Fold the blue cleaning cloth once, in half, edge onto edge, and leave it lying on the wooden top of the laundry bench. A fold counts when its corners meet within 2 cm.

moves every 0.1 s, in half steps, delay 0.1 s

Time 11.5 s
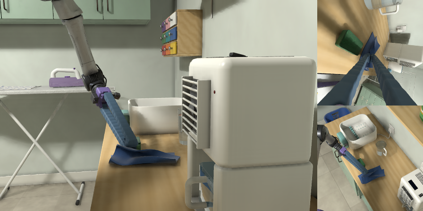C509 R475573507549553431531415457000e401424534

R490472499500476500500
R494484500500486500500
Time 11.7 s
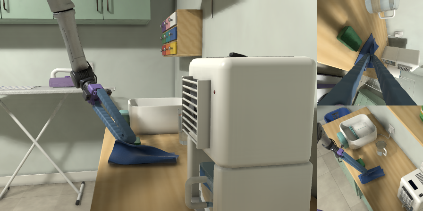C509 R473570507557553437535415460000e396417534

hold
R501496498499502502500
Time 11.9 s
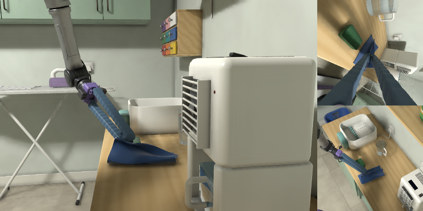C509 R472569508560553440536415462000e393413534

hold
hold
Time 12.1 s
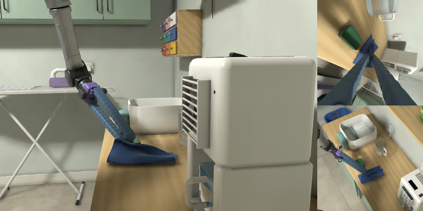C509 R473569508559553439537415462000e393413534

hold
hold
hold
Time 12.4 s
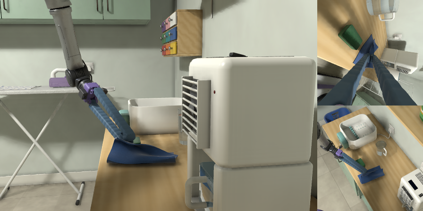C509 R473569508559553439537415462000e394414534

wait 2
R493484508502500501500
R486474517503500503500
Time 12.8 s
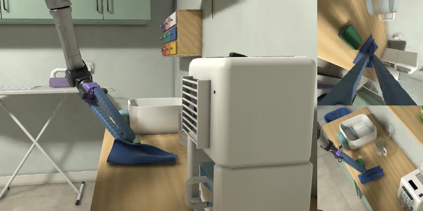C509 R473569508558553439537415462000e394414534

R480470523505498504500
R483474523506496505500
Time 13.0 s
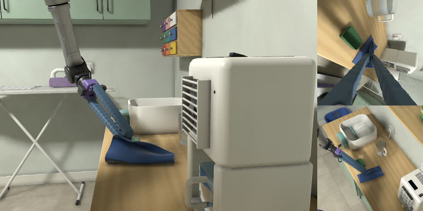C509 R471566510558554440538416461000e392411533

R485478521506498505500
R487482515503500505500
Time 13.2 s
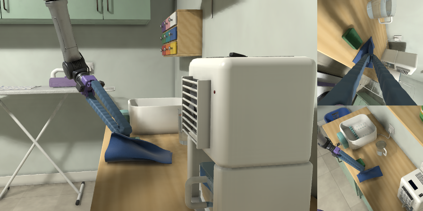C509 R469563513558557442540418460000e390406532

R494490510502502504500
hold
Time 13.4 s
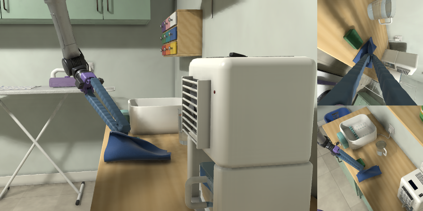C509 R468562515557559442541419459000e389403531

hold
hold
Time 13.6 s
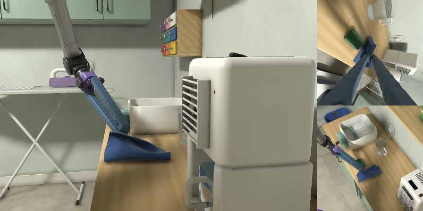C509 R468562515556559442541419458000e389403531

R500496497
hold
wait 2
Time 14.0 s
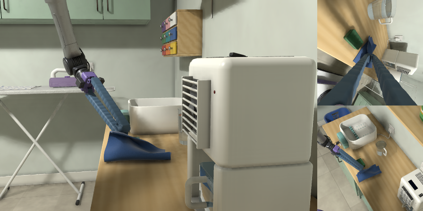C509 R468562515556559442541419458000e389403531

hold
R502516491498502496500
R506538487497506495500
